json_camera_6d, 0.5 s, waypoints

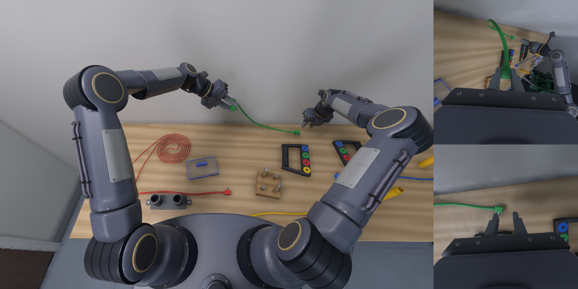R 452 -98 893, 1 34 94, 100 4 -3, 30. L 65 -157 737, 78 35 52, 63 -42 -66, 21. Base. Camera 784, 0 -55 -84
{"right": {"position": [0.452, -0.098, 0.893], "rotation": [0.044, -0.939, 0.340, 0.999, 0.038, -0.026], "gripper": 0.030}, "left": {"position": [0.065, -0.157, 0.737], "rotation": [0.014, -0.836, 0.548, 0.629, -0.419, -0.655], "gripper": 0.021}, "base": [0.000, 0.000, 0.000]}

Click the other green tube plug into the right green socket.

{"right": {"position": [0.426, -0.050, 0.936], "rotation": [0.177, -0.925, 0.336, 0.983, 0.151, -0.100], "gripper": 0.030}, "left": {"position": [0.064, -0.157, 0.737], "rotation": [0.014, -0.837, 0.547, 0.628, -0.419, -0.656], "gripper": 0.000}, "base": [0.000, 0.000, 0.000]}
